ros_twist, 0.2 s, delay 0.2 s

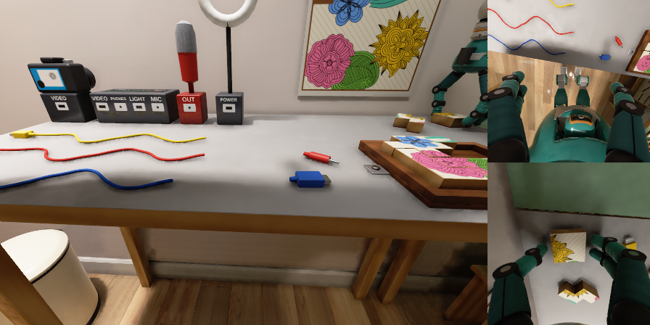R 607 -524 806, 0 0 -100, -100 1 0, 65, tips 0 -42 146, 12 40 147, -12 40 147. L 368 49 1020, 0 0 -100, 0 -100 0, 126, tips 0 75 145, 12 -74 147, -12 -74 147. Base. Camera 183 -6 909, 89 -6 -45, -7 -100 0

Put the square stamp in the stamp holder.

right_twist: {linear: {x: 0.000, y: 0.000, z: 0.000}, angular: {x: 0.00, y: 0.00, z: 0.00}}
right_gripper: {position: 0.054}
right_thumb: {thumb_x: 0.000, thumb_y: 0.009, thumb_z: 0.000}
right_index: {index_x: 0.000, index_y: -0.009, index_z: 0.000}
right_middle: {middle_x: 0.000, middle_y: -0.009, middle_z: 0.000}
left_twist: {linear: {x: 0.000, y: 0.000, z: 0.000}, angular: {x: 0.00, y: 0.00, z: 0.00}}
left_gripper: {position: 0.126}
left_thumb: {thumb_x: 0.000, thumb_y: 0.000, thumb_z: 0.000}
left_index: {index_x: 0.000, index_y: 0.000, index_z: 0.000}
left_middle: {middle_x: 0.000, middle_y: 0.000, middle_z: 0.000}
cmd_vel: {linear: {x: 0.000, y: 0.000}, angular: {z: 0.00}}
